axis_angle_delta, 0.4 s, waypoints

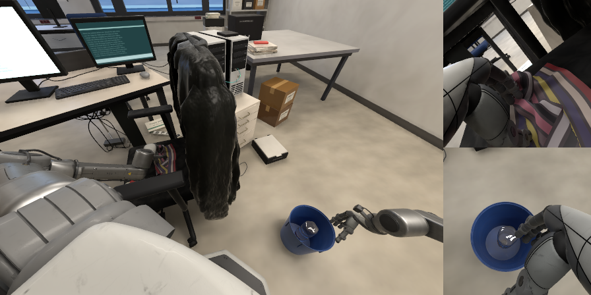R 540 -272 477, -44 27 -86, 88 -7 -47, 91, tips 10 -3 134, 25 105 136, 7 105 136, -11 105 132. L 415 687 495, 17 21 -96, -62 -74 -27, 49, tips 13 -18 134, 24 -83 135, 6 -83 136, -11 -85 131. Camera 122 44 1178, 59 37 -72, 53 -85 0

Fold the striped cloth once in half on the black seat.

right position: 0.0 0.1 0.0; gripper: 9.0; thumb: 0.0 0.0 0.0; index: 0.0 0.0 0.0; middle: 0.0 0.0 0.0; ring: 0.0 0.0 0.0
left position: 0.1 0.1 -0.5; rotation: -0.93 0.37 -0.03 0.2; gripper: 4.9; thumb: 0.0 -0.1 0.0; index: 0.0 -0.1 0.0; ring: 0.0 0.0 0.0
